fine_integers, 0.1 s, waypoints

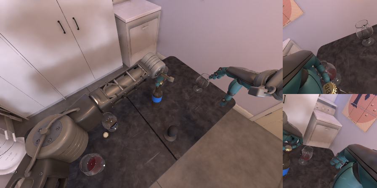R 405 -366 373, 14 8 -99, 96 -25 11, 96, tips 15 -12 123, 21 106 124, 4 106 125, -13 107 122. L 601 -231 234, 0 0 -100, -72 70 0, 16, tips 15 -24 108, 17 -65 109, 6 -45 62, -10 -43 55. Base. Camera 229 -19 723, 55 -15 -82, -27 -96 0
40478,-36622,37261,24559,19128,2522,9600,1494,-1195,12309,2112,10564,12424,395,10617,12530,-1255,10667,12163,60145,-23120,23392,-12202,28932,-62,1630,1510,-2392,10775,1725,-6509,10915,618,-4535,6235,-990,-4338,5529,0,0,0

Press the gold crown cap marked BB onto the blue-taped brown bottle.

40474,-36616,37258,24559,19129,2521,9600,1493,-1193,12310,2112,10562,12425,393,10616,12531,-1256,10666,12164,60068,-23059,22980,-12158,28823,-35,155,1503,-2967,10382,1952,-5238,10293,620,-4537,6227,-986,-4245,5614,-52,-18,2
